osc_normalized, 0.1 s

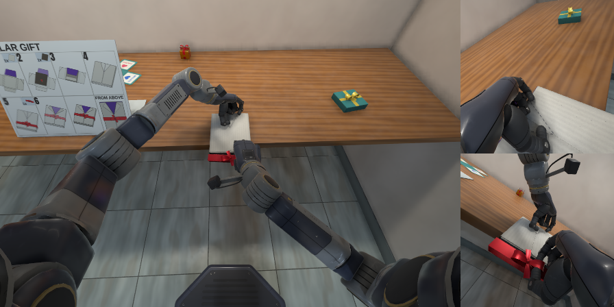R 484 -20 15, 42 14 -90, 90 4 43, 2, tips 18 34 106, 18 57 108, 6 45 63, -10 43 55, -22 42 51. L 656 -18 16, -24 -29 -93, -77 64 0, 31, tips 15 -15 108, 16 -79 108, 6 -44 74, -10 -41 66, -21 -39 60. Base. Head 0 54. Camera 105 0 559, 59 0 -81, 0 -100 0

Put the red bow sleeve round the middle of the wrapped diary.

[0.009, -0.006, 0.000, 0.000, 0.029, 0.032, 1.00, 0.000, 0.000, 0.000, 0.000, 0.000, 0.000, 0.000, 0.000, 0.000, 0.000, 0.000, 0.000, 0.000, 0.000, 0.000, 0.000, 0.000, 0.000, 0.000, 0.000, 0.000, 0.35, 0.000, 0.000, 0.000, 0.000, 0.000, 0.000, 0.000, 0.000, 0.000, 0.000, 0.000, 0.000, 0.000, 0.000, 0.000, 0.000, 0.000, 0.000, 0.000, 0.000]
